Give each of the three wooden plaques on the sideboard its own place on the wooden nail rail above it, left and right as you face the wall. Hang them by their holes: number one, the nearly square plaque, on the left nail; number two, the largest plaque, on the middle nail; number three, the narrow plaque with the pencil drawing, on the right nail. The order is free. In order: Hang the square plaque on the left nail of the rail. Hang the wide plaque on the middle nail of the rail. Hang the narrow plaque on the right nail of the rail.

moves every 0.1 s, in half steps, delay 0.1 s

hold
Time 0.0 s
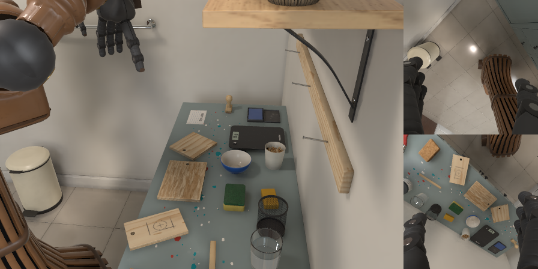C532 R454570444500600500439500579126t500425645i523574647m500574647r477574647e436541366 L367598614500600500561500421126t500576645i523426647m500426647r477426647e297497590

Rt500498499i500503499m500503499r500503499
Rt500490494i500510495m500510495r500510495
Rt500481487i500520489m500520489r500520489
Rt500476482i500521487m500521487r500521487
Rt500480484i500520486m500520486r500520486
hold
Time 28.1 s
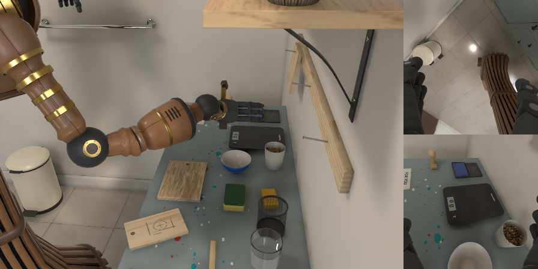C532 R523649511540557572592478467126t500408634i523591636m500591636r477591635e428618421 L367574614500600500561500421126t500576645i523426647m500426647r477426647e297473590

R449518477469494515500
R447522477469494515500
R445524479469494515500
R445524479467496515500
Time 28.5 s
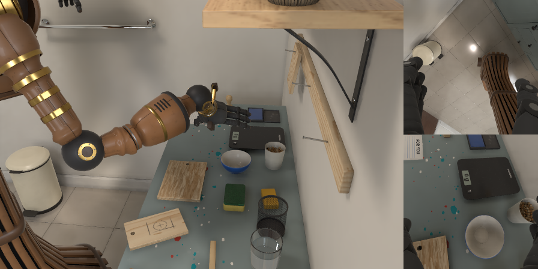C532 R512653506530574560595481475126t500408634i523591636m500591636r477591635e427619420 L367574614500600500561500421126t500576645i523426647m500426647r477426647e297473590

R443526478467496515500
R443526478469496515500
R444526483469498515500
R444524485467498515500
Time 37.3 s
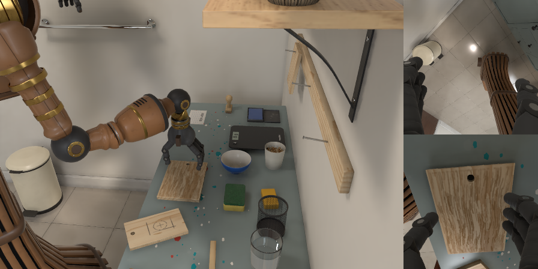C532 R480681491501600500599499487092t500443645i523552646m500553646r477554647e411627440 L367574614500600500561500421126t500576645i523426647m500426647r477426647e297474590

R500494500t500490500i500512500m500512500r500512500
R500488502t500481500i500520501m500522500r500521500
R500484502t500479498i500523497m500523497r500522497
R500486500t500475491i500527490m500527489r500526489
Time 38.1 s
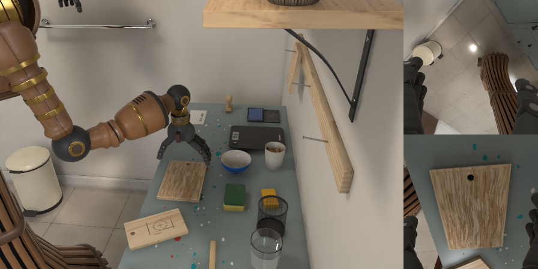C532 R480678491501600500599499487126t500412637i523589637m500590636r477589636e411627440 L367574614500600500561500421126t500576645i523426647m500426647r477426647e297474590

Rr500501500
hold
R500512500
R500528498
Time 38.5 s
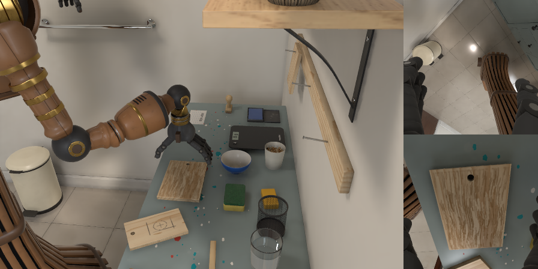C532 R480678491501600500599499487126t500408634i523591635m500591636r477591635e411627440 L367574614500600500561500421126t500576645i523426647m500426647r477426647e297474590

R500540498
R502548498
R502546500500502500500
R500536500
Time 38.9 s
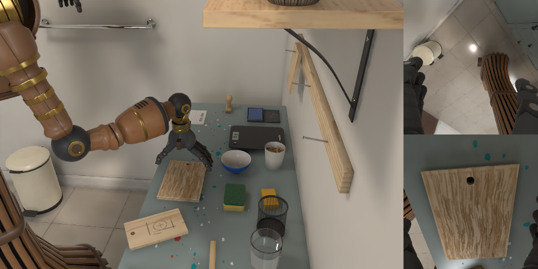C532 R480687491501600500599499487126t500407634i523591635m500591636r477591636e411627440 L367574614500600500561500421126t500576645i523426647m500426647r477426647e297474590

R500522500
R500512498
R500504500
hold
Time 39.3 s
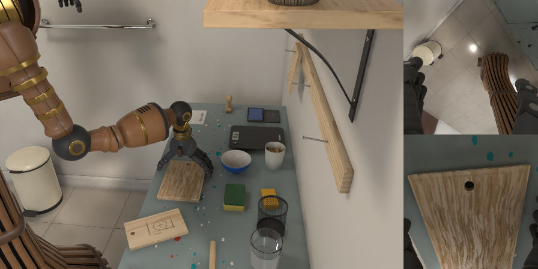C532 R480692491501600499599499486126t500407634i523591635m500591636r477591636e411627441 L367574614500600500561500421126t500576645i523426647m500426647r477426647e297474590

hold
Rt500502502i500499501m500498502r500497502
Rt500505504i500496503m500495504r500494504
hold
Rt500507504i500496503m500494504r500495503
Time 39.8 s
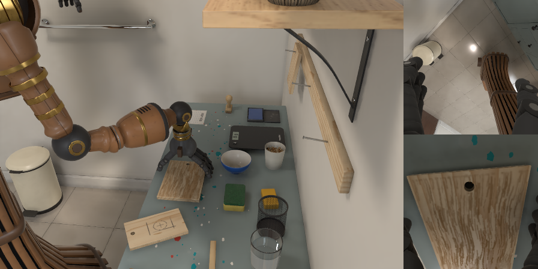C532 R480693491501600500599499486126t500410636i523589637m500588638r477588638e411627441 L367574614500600500561500421126t500576645i523426647m500426647r477426647e297474590

Rt500506504i500496503m500494504r500495503
Rt500505504i500496503m500495504r500496503
Ri500496503m500495503
Rt500506504i500496503m500494504r500497503
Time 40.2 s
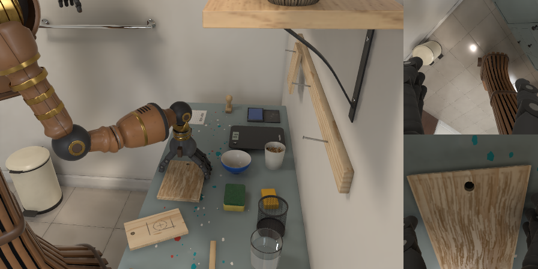C532 R480693491501600500599499486126t500415640i523584640m500582642r477583641e411627441 L367574614500600500561500421126t500576645i523426647m500426647r477426647e297474590

Rt500508505i500496503m500493504r500495503
Rt500508504i500495503m500494503r500494503
R498500500t500507502i500494503m500499500r500493503
Rt500504501i500494503r500499500
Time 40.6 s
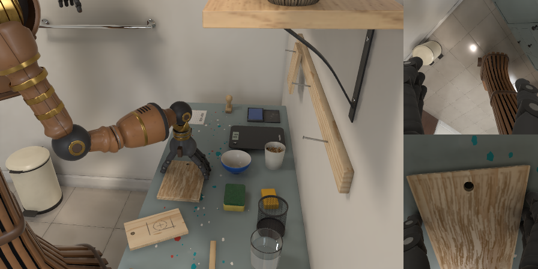C532 R480692491501600500599499486126t500421643i523580644m500578645r477578644e411627441 L367574614500600500561500421126t500576645i523426647m500426647r477426647e297474590

Rt500499499
R500500500t500505502i500498501m500494503r500497502
Rt500514505i500493502m500489504r500491503
Rt500524508i500489504m500485506r500486505
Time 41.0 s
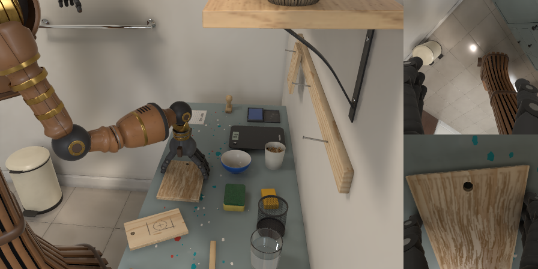C532 R480692491501600500599499486126t500422643i523578645m500578645r477578644e410627441 L367574614500600500561500421126t500576645i523426647m500426647r477426647e297474590

Rt500524508i500489504m500486505
Rt500524507
Ri500489504
hold
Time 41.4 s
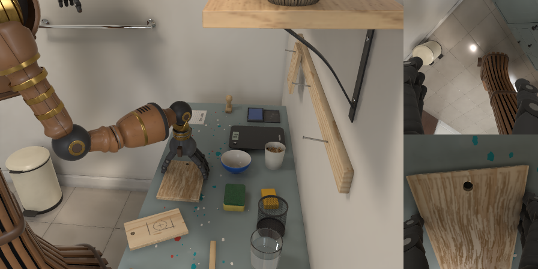C532 R480692491501600500599499486126t500423644i523577645m500577645r477577645e411627441 L367574614500600500561500421126t500576645i523426647m500426647r477426647e297474590

hold
hold
hold
hold
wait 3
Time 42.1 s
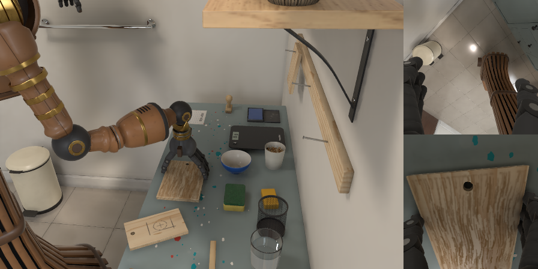C532 R480692491501600500599499486126t500423644i523577645m500577645r477577645e411627441 L367574614500600500561500421126t500576645i523426647m500426647r477426647e297474590

hold
hold
hold
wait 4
R500496500
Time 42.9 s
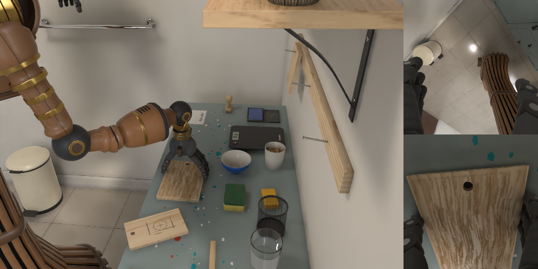C532 R480692491501600500599499486126t500423644i523577645m500577645r477577645e411627441 L367574614500600500561500421126t500576645i523426647m500426647r477426647e297474590

R500488498
R500478500
R500470500
R500466500
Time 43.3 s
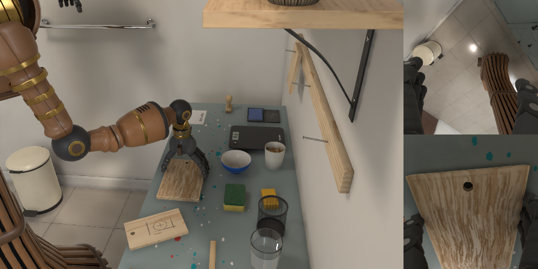C532 R480690491501600500599499486126t500423644i523577645m500577645r477577645e410627441 L367575614500600500561500421126t500576645i523426647m500426647r477426647e297474590

R500464498
R500468498
R500476500t500524507m500488504r500487505
R500486500
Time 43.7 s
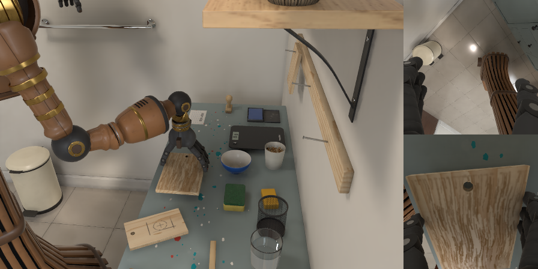C532 R480682491501600500599499486126t500423644i523577645m500577645r477577645e411627440 L367574614500600500561500421126t500576645i523426647m500426647r477426647e297474590

hold
hold
hold
R504490499500502498500
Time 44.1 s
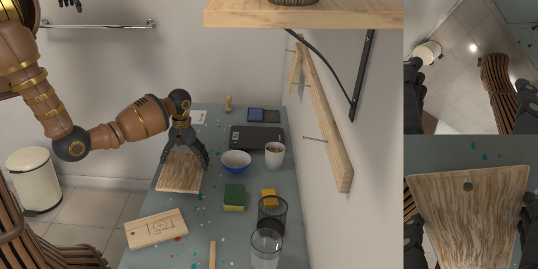C532 R480681491501600500599499486126t500423644i523577645m500577645r477576645e411627440 L367574614500600500561500421126t500576645i523426647m500426647r477426647e297474590

R511482496503506494500
R517470495506512489500
R523460494509516485500
R532450491511518480500
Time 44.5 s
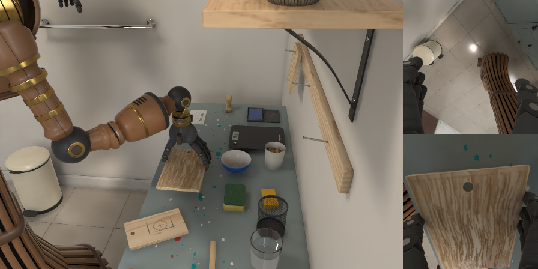C532 R483678491506600502598495481126t500423644i523577645m500577645r477576645e411627438 L367575614500600500561500421126t500576645i523426647m500426647r477426647e297474590

R541444486512522476500
R547436485515526472500
R551430488519530469500
R553428484522532465500
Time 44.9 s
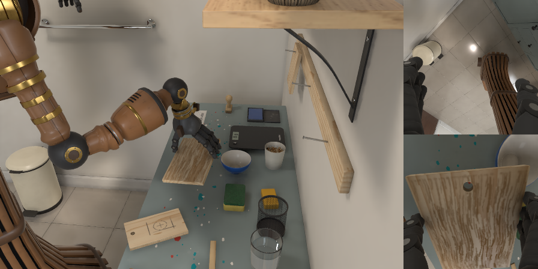C532 R493664488528595510589478460126t500423644i523577645m500577645r477576645e413626427 L367574614500600500561500421126t500576645i523426647m500426647r477426647e297474590

R556430479522532463500
R559428475524532463500
R557430475524530463500
R557432477524530463500
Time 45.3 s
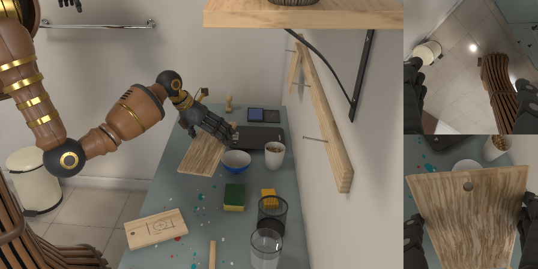C532 R505650484552584515571467438126t500423644i523577645m500576645r477576645e414624418 L367574614500600500561500421126t500576645i523426647m500426647r477426647e297474590

R555434477524532463500
R555434477526530464500
R555432475526530464500
R556432471526530464500
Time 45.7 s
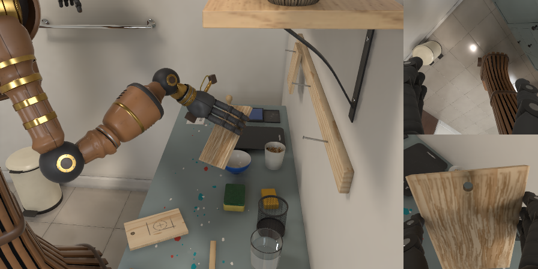C532 R518635479576563515545465418126t500423644i523577645m500576645r477576645e416621411 L367574614500600500561500421126t500576645i523426647m500426647r477426647e297474590

R556434471526530464500
R556438471526528464500
R553442472526526466500
R552450478526526468500
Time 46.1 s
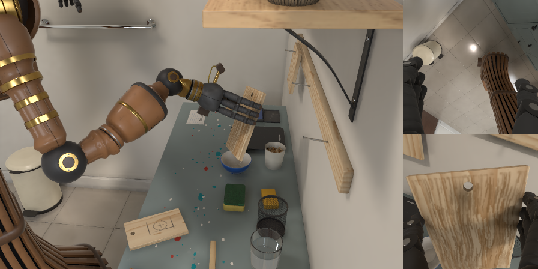C532 R531620472592538506516475405126t500423644i523576645m500576645r477576645e419619409 L367574614500600500561500421126t500576645i523426647m500426647r477426647e297474590

R550458482523524469500t500525507m500489504
R545468483521520473500
R541476483518518479500
R541484486515514482500
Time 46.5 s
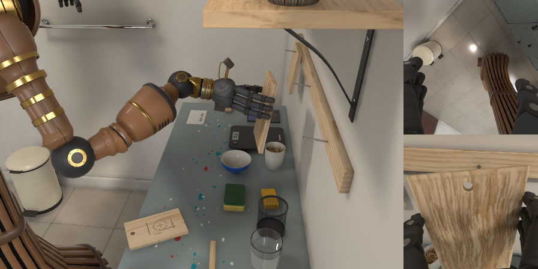C532 R543610467599514493494493400126t500423644i523577645m500577645r477576645e424619416 L367575614500600500561500421126t500576645i523426647m500426647r477426647e297474590

R540490490510508487500
R534496493505504493500
R525500494
R513500496
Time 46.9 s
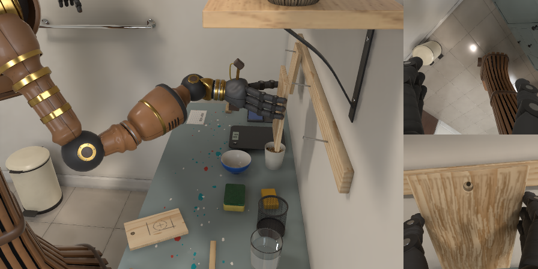C532 R551608465599507488488500401126t500423644i523577645m500577645r477576645e427619419 L367574614500600500561500421126t500576645i523426647m500426647r477426647e297474590

R502498498
hold
hold
hold
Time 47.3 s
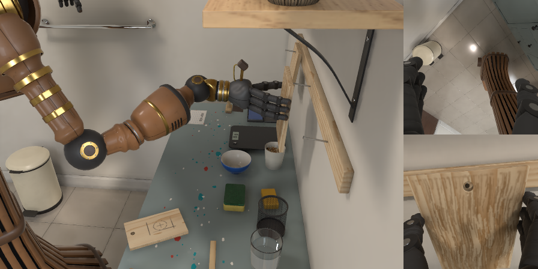C532 R553608464599507488488500401126t500423644i523577645m500577645r477576645e428618420 L367574614500600500561500421126t500576645i523426647m500426647r477426647e297474590

R504504501
R510508502
R514506500
R514502498
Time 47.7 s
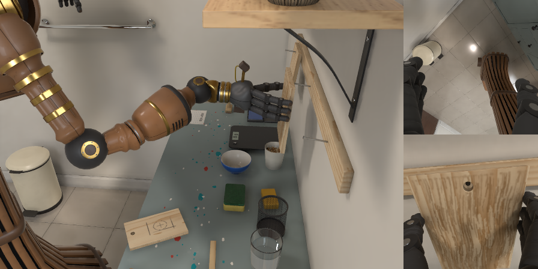C532 R555610465599507488488500401126t500423644i523577645m500577645r477576645e429618421 L367574614500600500561500421126t500576645i523426647m500426647r477426647e297474590

R516500499
R518500499
R523502498
R525502496t500526507m500490503
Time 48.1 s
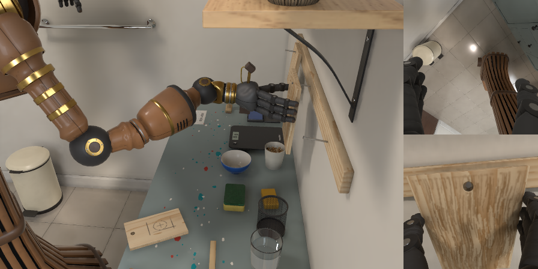C532 R558610464599507488488500401126t500423644i523577645m500577645r477576645e431617422 L367574614500600500561500421126t500576645i523426647m500426647r477426647e297474590

R527502494
R527504494
R519504497
R508504499
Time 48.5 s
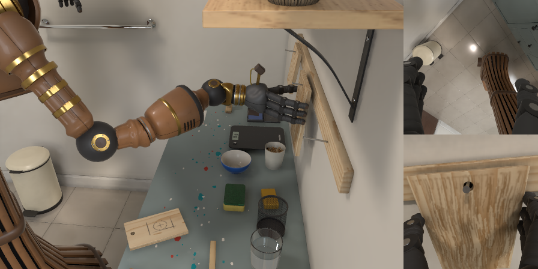C532 R564611463599507488488500401126t500424644i523577645m500577645r477577645e435615424 L367574614500600500561500421126t500576645i523426647m500426647r477426647e297474590

hold
hold
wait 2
Rt500512504i500494502m500495502r500494502
Rt500499500i500499500m500499500r500500501
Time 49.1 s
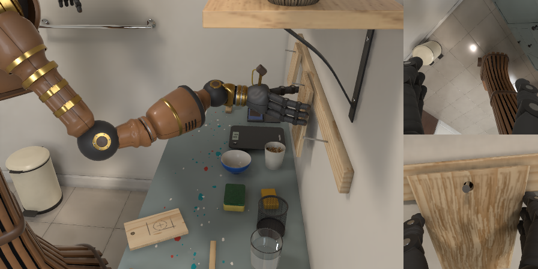C532 R565612463599507488488500401126t500424644i523577645m500577645r477577645e435615425 L367574614500600500561500421126t500576645i523426647m500426647r477426647e297474590

Rt500498500i500501499m500501499r500501499
Rt500497499i500503498m500503498r500502498
Rt500498498i500504497m500504497r500504497
Rt500491494i500508495m500508495r500508495
Rt500486490i500513491m500513491r500512491
Ri500509494m500509494r500510493
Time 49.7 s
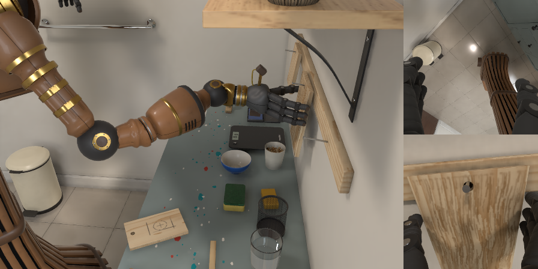C532 R565612463599507488488500401126t500419642i523581642m500581642r477581642e435615425 L367574614500600500561500421126t500576645i523426647m500426647r477426647e297474590

Rt500492494
hold
Ri500501500r500501500
hold
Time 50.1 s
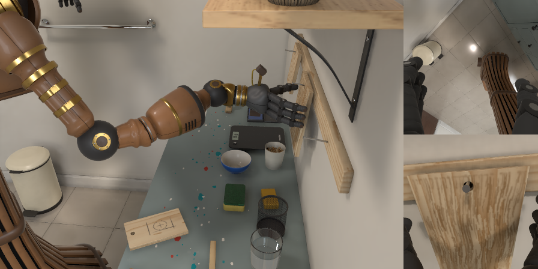C532 R565612463599507488488500401126t500407634i523591636m500590636r477592636e435615425 L367574614500600500561500421126t500576645i523426647m500426647r477426647e297474590

hold
R479498503
R459496505498498500500
R449502502488490502500
R447510499475480504500
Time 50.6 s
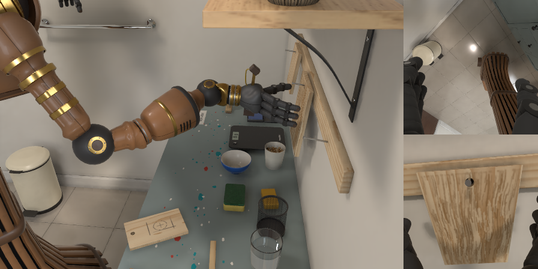C532 R559611464599507489489498401126t500407634i523591636m500590636r477591636e432617423 L367575614500600500561500421126t500576645i523426647m500426647r477426647e297474590

R448520497467472505500
R450526496461468506500
R450530498459466505500
R445532501459464505500
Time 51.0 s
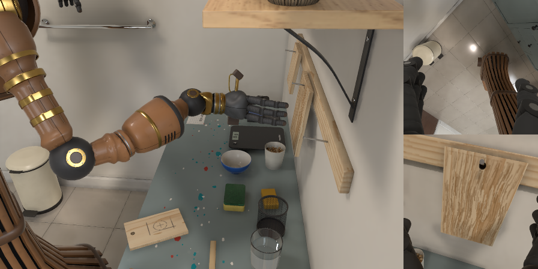C532 R548616464599511508511472405126t500407634i523591636m500590636r477591636e425616407 L367574614500600500561500421126t500576645i523426647m500426647r477426647e297474590

R443536501458464507500
R446538497458464507500
R446540495459464505500
R444542493459464505500
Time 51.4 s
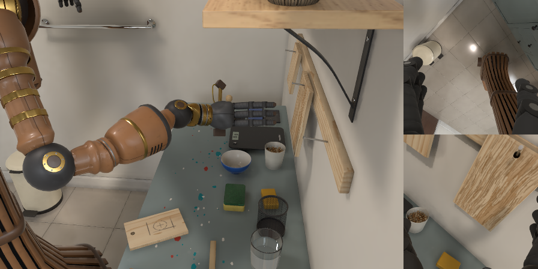C532 R535625465593522529537445425126t500407634i523591636m500590636r477591636e421608389 L367574614500600500561500421126t500576645i523426647m500426647r477426647e297474590

R445544491459464505500
R445542489459464505500
R443538489459462505500
R443536491459462505500
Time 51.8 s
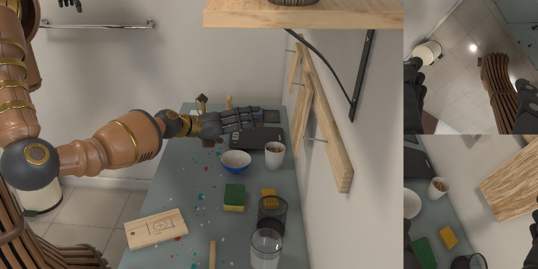C532 R521636463580539545557426463126t500407634i523591636m500590636r477591636e421592373 L367574614500600500561500421126t500576645i523426647m500426647r477426647e297474590

R443538489459462503500
R442540484459462503500
R442540482461462506500
R442540482461462506500
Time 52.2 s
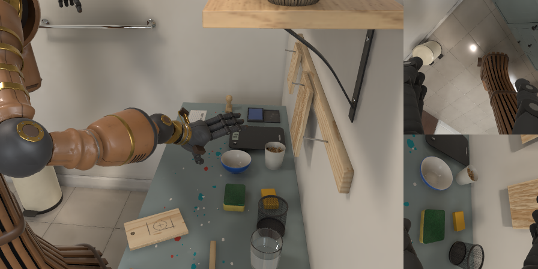C532 R508645460564557551564423505126t500407634i523591636m500590636r477591636e425577366 L367574614500600500561500421126t500576645i523426647m500426647r477426647e297474590

R439542478461462504500
R437542473461460504500
R438538471461460506500
R438536471461460506500
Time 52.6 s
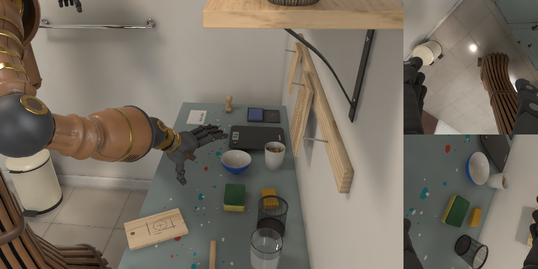C532 R494655455548573548558432545126t500407634i523591636m500590636r477591636e431565364 L367574614500600500561500421126t500576645i523426647m500426647r477426647e297474590

R438534470461460504500
R438532468463460506500
R442528468463458506500
R447524467464458506500
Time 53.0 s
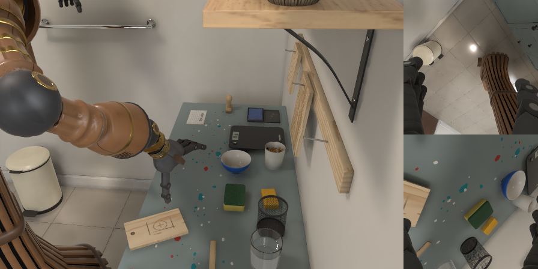C532 R482662449533586539544449574126t500407634i523591636m500590636r477591636e434559364 L367574614500600500561500421126t500576645i523426647m500426647r477426647e297474590

R448522461464458508500
R446522459464456508500
R444520456468454509500
R443518454470456511500
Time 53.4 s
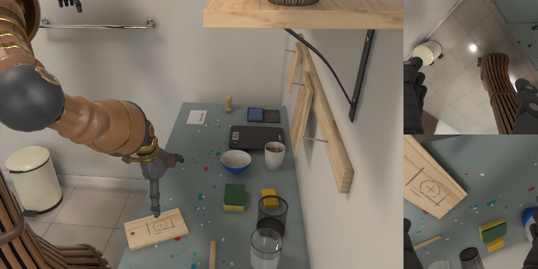C532 R468668439516596522513476596126t500407634i523591636m500590636r477591636e436556365 L367574614500600500561500421126t500576645i523426647m500426647r477426647e297474590

R449516455470456511500
R453514456472454510500
R458506461478456511500
R463500466484460512500
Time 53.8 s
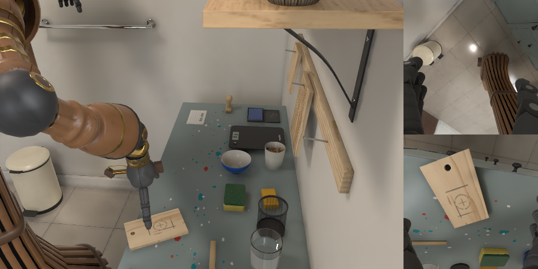C532 R457671429504600505481496598126t500407634i523591636m500590636r477591636e434558363 L367574614500600500561500421126t500576645i523426647m500426647r477426647e297474590

R479506470490472509500
R494514477493484503500
R500518486
R499516496500498500500
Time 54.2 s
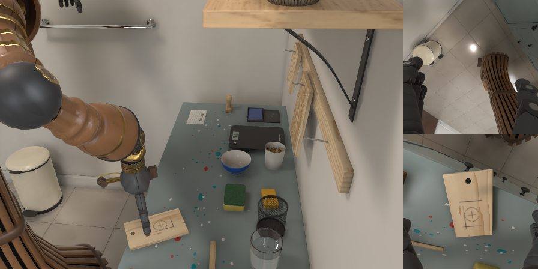C532 R454673425500600500466500594126t500407634i523591636m500590636r477591636e435556364 L367575615500600500561500421126t500576645i523426647m500426647r477426647e297474590

hold
hold
R502500502
hold
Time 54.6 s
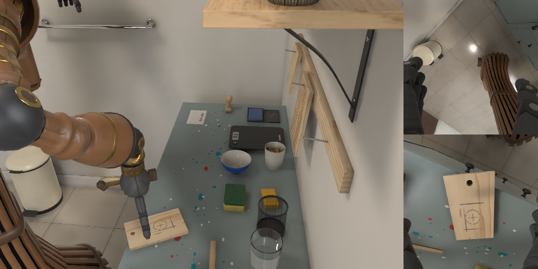C532 R454674424500600500466500594126t500407634i523591636m500590636r477591636e428563362 L367574614500600500561500421126t500576645i523426647m500426647r477426647e297474590

hold
R508516499t500504503i500494504m500497503r500493505
R514538502t500512508i500486509m500489508r500485509
R512554504502498500500m500488508r500485509
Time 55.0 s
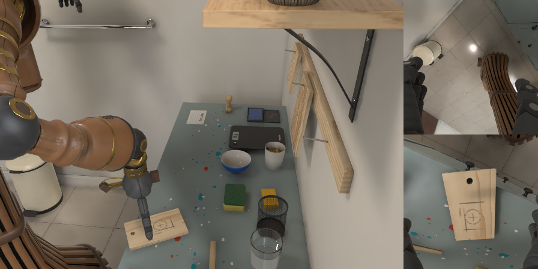C532 R456679425500600500466500594126t500410636i523586639m500588638r477586640e419575362 L367575614500600500561500421126t500576645i523426647m500426647r477426647e297474590

R507560505t500511508i500488508m500487508r500486507
R503554505t500510506i500490504m500488505r500494503
R502542502t500510505i500495503m500495503r500497502
R500526500t500505503i500495501m500497502r500497501
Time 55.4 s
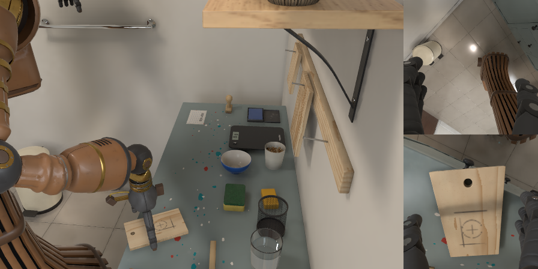C532 R457690425499600501465499594126t500422644i523573646m500574646r477574646e406593368 L367574614500600500561500421126t500576645i523426647m500426647r477426647e297474590

R500514500t500502501m500497501
Rt500502500r500497500
Rt500501500i500501500m500499500r500499500
Rt500506502i500497501m500498501r500497501
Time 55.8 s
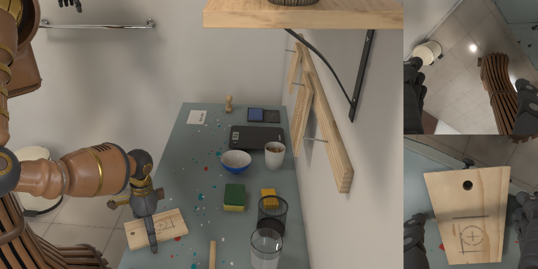C532 R457692425500600501465499594126t500425645i523571647m500571647r477571647e405595369 L367574614500600500561500421126t500576645i523426647m500426647r477426647e297474590

Rt500512505i500493502m500494502r500494502
Rt500515505i500491502m500492502r500491502
Rt500522505i500489502m500489502r500488502
R500500500t500522505i500490502m500490502r500490502
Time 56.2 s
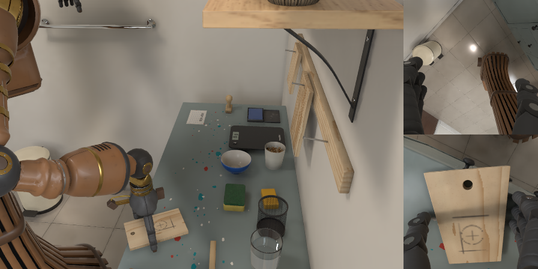C532 R457692425500600500465500594114t500433648i523563649m500565649r477563649e405594369 L367574614500600500561500421126t500576645i523426647m500426647r477426647e297474590

R502502500t500521503i500491501m500491501r500492501
Rt500518501i500493500m500493500r500494500
Rt500516500m500495500r500495500
Rt500516500i500494500m500495500r500494500
